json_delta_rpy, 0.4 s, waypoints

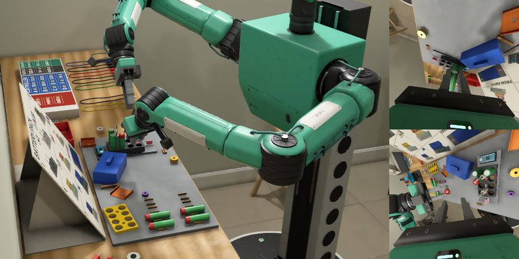R 510 -215 1035, 21 63 -75, -24 -71 -66, 34. L 543 -124 971, -13 -62 -77, 99 -10 -8, 17. Camera 1294 1138 1767, -53 -71 -46, -81 59 3

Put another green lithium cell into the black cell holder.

{"right": {"position": {"x": -1.5, "y": 0.2, "z": 3.8}, "rotation": {"roll": 3.0, "pitch": -1.0, "yaw": 0.0}, "grip": 0.27}, "left": {"position": {"x": -9.1, "y": -25.8, "z": 8.3}, "rotation": {"roll": -5.4, "pitch": -3.2, "yaw": -9.9}, "grip": 0.00}}
